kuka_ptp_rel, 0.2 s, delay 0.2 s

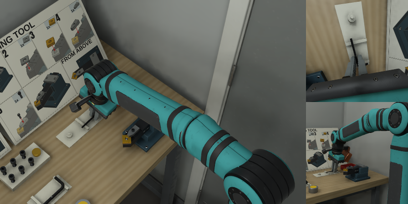R joints 17 -4 114 2 59 80, 617 -161 20, 19 -3 -98, 97 -13 19, 9. Camera 47 561 1351, 27 -52 -81, -86 -51 5

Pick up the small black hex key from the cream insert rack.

PTP_REL {A1 -0.02, A2 -0.20, A3 -1.26, A4 0.03, A5 2.24, A6 -0.95}
GRIP(0.0)
